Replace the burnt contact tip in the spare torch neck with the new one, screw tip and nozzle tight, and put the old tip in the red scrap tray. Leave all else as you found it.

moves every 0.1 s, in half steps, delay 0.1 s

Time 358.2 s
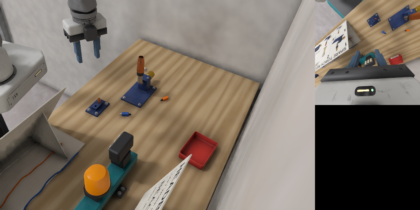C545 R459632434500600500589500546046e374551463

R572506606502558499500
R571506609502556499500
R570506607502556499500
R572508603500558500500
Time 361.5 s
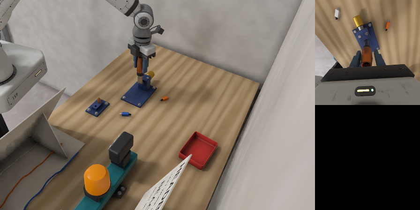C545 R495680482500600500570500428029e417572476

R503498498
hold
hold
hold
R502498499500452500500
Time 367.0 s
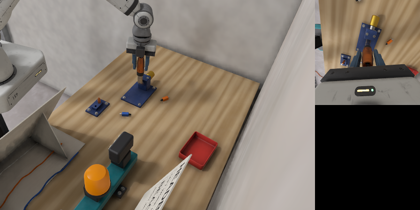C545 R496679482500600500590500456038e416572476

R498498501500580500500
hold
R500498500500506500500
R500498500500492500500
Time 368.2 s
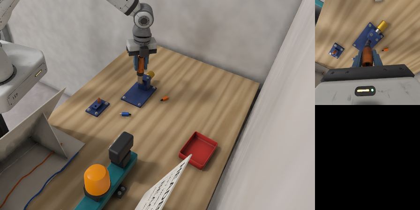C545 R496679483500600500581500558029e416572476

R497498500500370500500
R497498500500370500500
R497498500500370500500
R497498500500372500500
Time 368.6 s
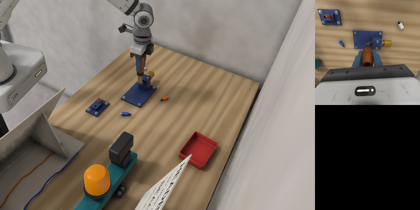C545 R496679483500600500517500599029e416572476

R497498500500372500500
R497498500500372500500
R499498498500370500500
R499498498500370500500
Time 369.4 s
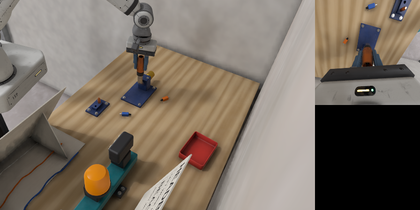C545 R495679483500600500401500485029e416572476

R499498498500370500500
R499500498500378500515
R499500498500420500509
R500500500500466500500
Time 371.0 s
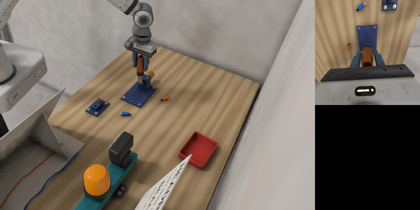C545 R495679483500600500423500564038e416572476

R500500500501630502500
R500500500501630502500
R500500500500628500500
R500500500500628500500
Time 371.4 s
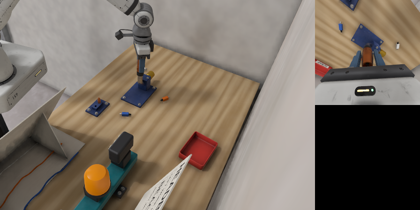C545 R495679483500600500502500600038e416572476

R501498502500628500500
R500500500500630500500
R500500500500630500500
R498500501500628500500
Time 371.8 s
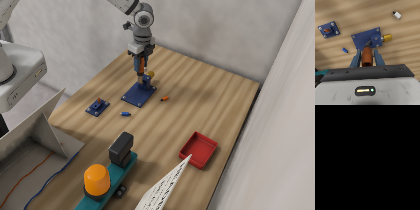C545 R496679483500600500579500561038e416572476

R500498500500628500500
R500498500500628500500
R500498500500630500500
R500500500500630500500
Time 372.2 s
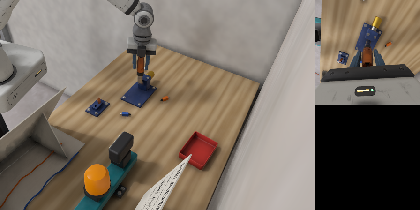C545 R496679483500600500597500477038e416572476

R500500500500620500462
R499500498500578500500
R499498498500534500500
hold
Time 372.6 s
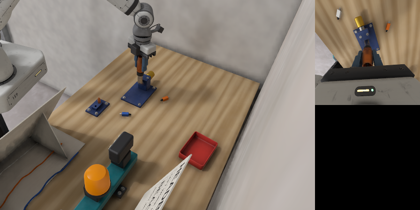C545 R496679483500600500569500427030e416572476

R499498498500492500500
R499498498500450500500
R499498498500404500500
R499498498500376500500
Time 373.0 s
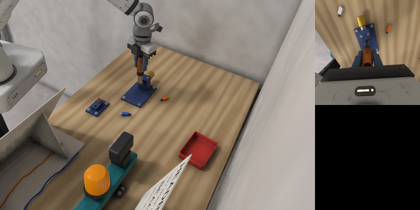C545 R496679483500600500592500462029e416572476

R499498498500370500500
R499498498500368500500
R499498498500368500500
R499498498500370500500
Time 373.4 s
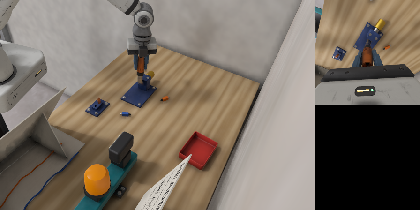C545 R495679483500600500587500548029e416572476

R499498498500370500500
R499498498500370500500
R499498498500370500500
R499498498500370500500
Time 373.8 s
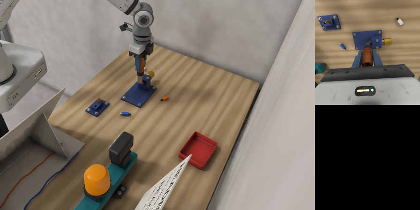C545 R495679483500600500528500596029e416572476

R499498498500370500500
R499498498500372500500
R500498500500372500500
R500498500500372500500
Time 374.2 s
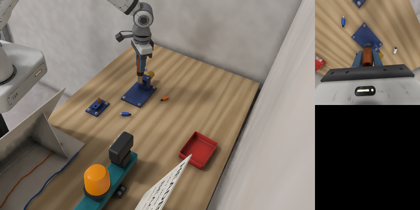C545 R495679483500600500443500582029e416572476

R500498500500370500500
R498500501500370500500
R498500501500370500500
R498500501500372500500
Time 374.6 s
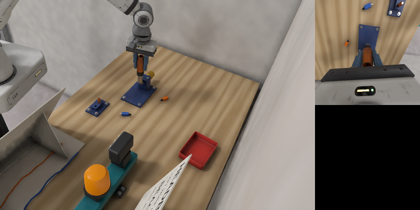C545 R495679483500600500400500495029e416572476

R498500501500372500500
R497502500500370500500
R497502500500378500514
R497502500500420500509
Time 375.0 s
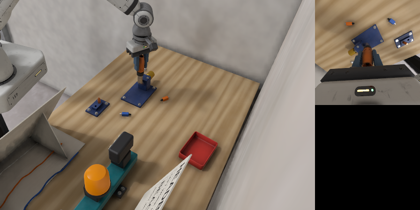C545 R495679482500600500437500422029e416572476

hold
R497502500500494500500
hold
hold
hold
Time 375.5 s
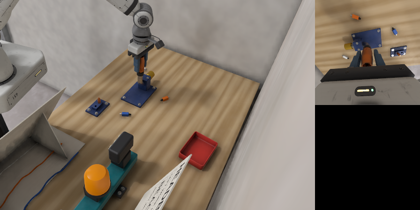C545 R495679482500600500443500418038e416572476

hold
R498498501500550500500
R498498501500600500500
R500498500500626500500
R502500499500628500500
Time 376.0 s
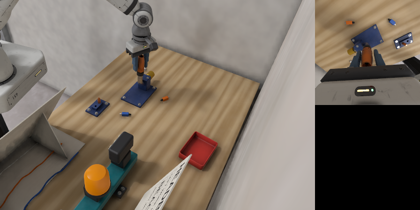C545 R495679483500600500409500459038e416572476

R502500499500630500500
R500498500500630500500
R498498501500628500500
R498498501501628502500
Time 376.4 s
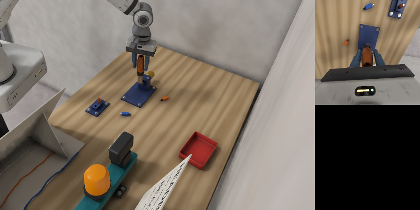C545 R495679483500600500411500545038e416572476

R498500501501628502500
R500500500500630500500
R500500500500630500500
R500500500500630500500
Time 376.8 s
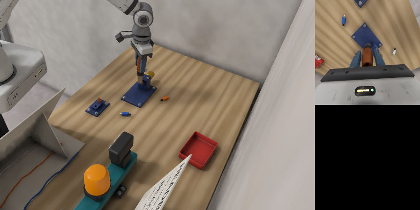C545 R495679483500600500480500598038e416572476

R502500499500628500500
R500500500500628500500
R500498500500628500500
R499498498500630500500
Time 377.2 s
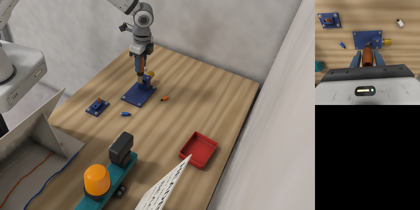C545 R495679483500600500563500577038e416572476

R500500500500630500500
R500500500500628500500
R500500500500628500500
R500500500500628500500
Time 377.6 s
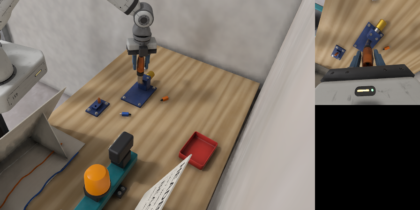C545 R496679483500600500600500500038e416572476

R500500500500630500500
R500500500500622500462
R500500500500580500500
hold
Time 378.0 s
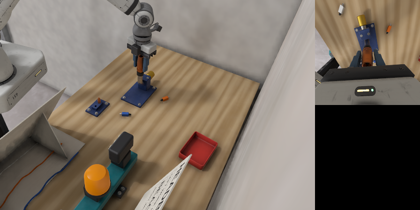C545 R495679482500600500569500428031e416572476

hold
R500498500499500498500
hold
R500498500500492500500
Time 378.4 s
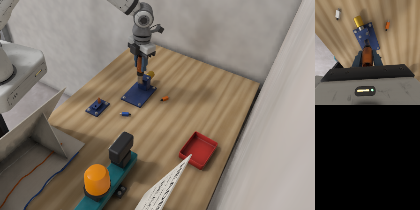C545 R495679482500600500569500428030e416572476

R500500500500450500500
R498500501500404500500
R498498501500376500500
R498498501500372500500
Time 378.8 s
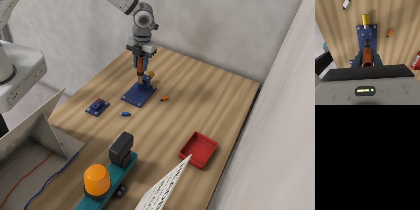C545 R496679482500600500596500474030e416572476

R498498501500372500500
R498498501500372500500
R498498501500370500500
R498498501500370500500
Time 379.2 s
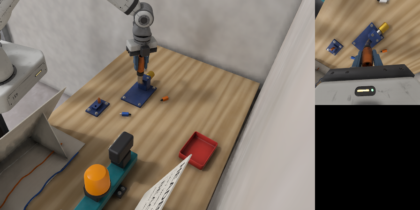C545 R496679483501600500574500567030e416572476

R498498501500370500500
R498498501500372500500
R497498500500372500500
R497498500500372500500
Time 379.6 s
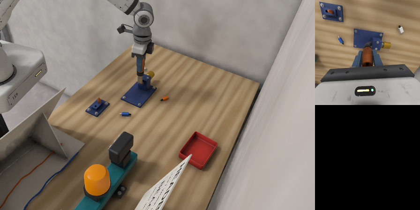C545 R496679483500600500495500600030e416572476

R497496500500370500500
R496494498500370500500
R496494498500370500500
R496492498500372500500
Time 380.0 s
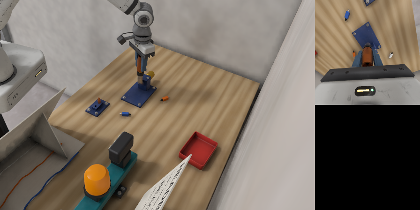C545 R495679483500600501419500558030e416572476

R496492498500372500500
R496490498500372500500
R498490497500370500500
R499490498500370500500
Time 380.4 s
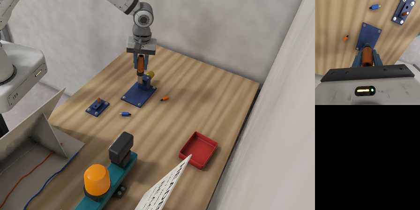C545 R495678483500600500401500484030e416572476

R499490498500370500500
R499490498500380500500
R497494500500422500500
R500500500500466500500
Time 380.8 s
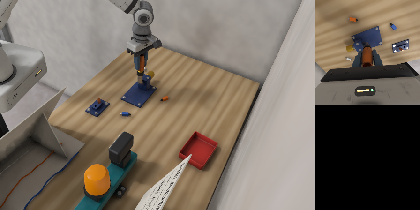C545 R495677483500600500442500419030e415571476

R500500500
hold
hold
R498488501
R498474501
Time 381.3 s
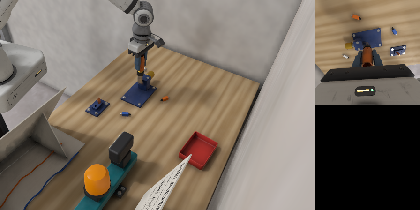C545 R495677483499600500443500418030e415571476

R497462500
R499454498
R499440496
R498426497500504500500
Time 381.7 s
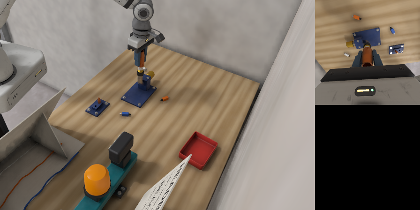C545 R495670482500600500443500418030e412569476

R477418502500526500500
R451422511500552500500
R426450521498578501500
R414482525498594501500
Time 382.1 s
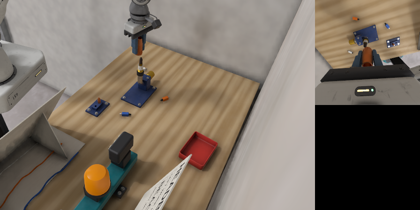C545 R489654483500600500425500434030e400561476

R414506528501602502500
R417516525501604502500
R424534525500604500500
R435558523500604500500
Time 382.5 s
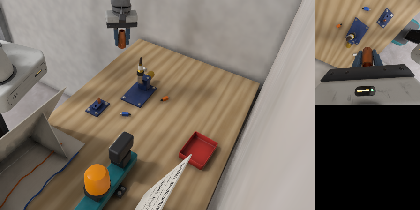C545 R470657489500600500400500507030e389555477

R451584518501602502500
R465604510501598502500
R479618505500590500500
R488620504500580500500
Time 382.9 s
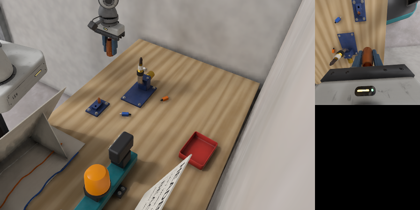C545 R463674492500600500422499562030e393558479

R495616504500572500500
R500608503500564500500
R500594503500554500500
R500578500502544499500
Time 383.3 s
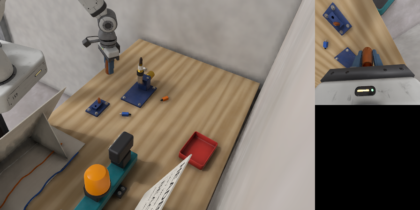C545 R462697493499600500460500592030e408566482

R499558498502534499500
R499542498500524500500
R500522500499512498500
hold
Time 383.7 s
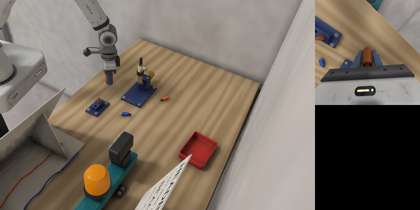C545 R462708493500600501481499598030e414571483

hold
hold
hold
R500506500
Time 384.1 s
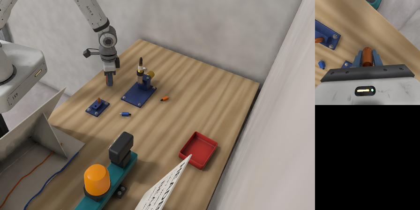C545 R462709493500600500481500598030e414571483

R498512501
R498516501
R498514501
R500510500
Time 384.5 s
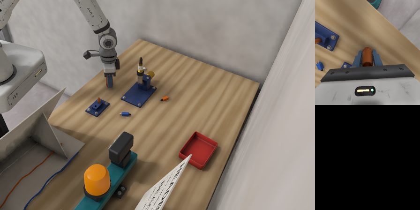C545 R462712493500600500481500598030e416573484

R500506500500500500516
hold
R500500500
hold
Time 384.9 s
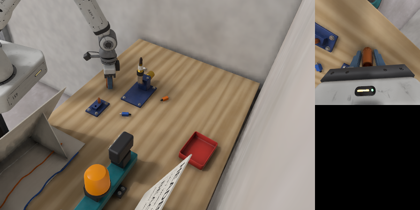C545 R462712493500600500481500598046e416573484

hold
hold
R499480498
R499458498500500500481
R502424499500502500500
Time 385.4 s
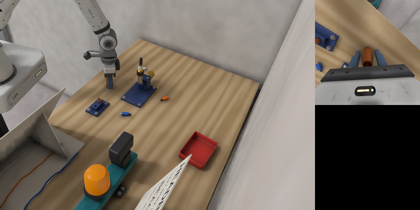C545 R462707493500600500481500598040e414571483

R502402499500508500500
R502384499500538500500
R499378498500572500500
R497376502501596502500
